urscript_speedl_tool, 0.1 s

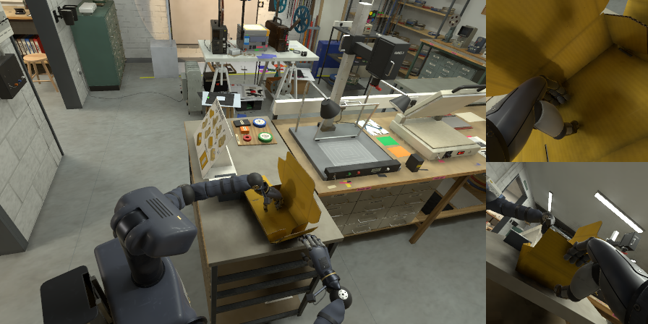R 307 923 615, -32 53 79, -19 -85 49, 53, tips 15 13 124, 21 81 126, 4 81 126, -12 81 122, -28 83 110. L 216 982 861, 1 100 -1, -94 1 -33, 44, tips 15 -17 124, 21 -76 125, 4 -76 125, -12 -77 121, -27 -79 109. Base. Camera 1860, 5 63 77, 100 -8 0

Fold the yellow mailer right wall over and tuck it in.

speedl(in_tool([0.000, 0.000, 0.000, 0.00, 0.00, 0.00]), a=5) # right
rq_move(113) # right
set_thumb([0.000, 0.000, 0.000]) # right
set_index([0.000, 0.000, 0.000]) # right
set_middle([0.000, 0.000, 0.000]) # right
set_ring([0.000, 0.000, 0.000]) # right
set_little([0.000, 0.000, 0.000]) # right
speedl(in_tool([0.000, 0.000, 0.000, 0.00, 0.00, 0.00]), a=5) # left
rq_move(138) # left
set_thumb([0.000, 0.000, 0.000]) # left
set_index([0.000, 0.000, 0.000]) # left
set_middle([0.000, 0.000, 0.000]) # left
set_ring([0.000, 0.000, 0.000]) # left
set_little([0.000, 0.000, 0.000]) # left
set_base([0.000, 0.000, 0.00])
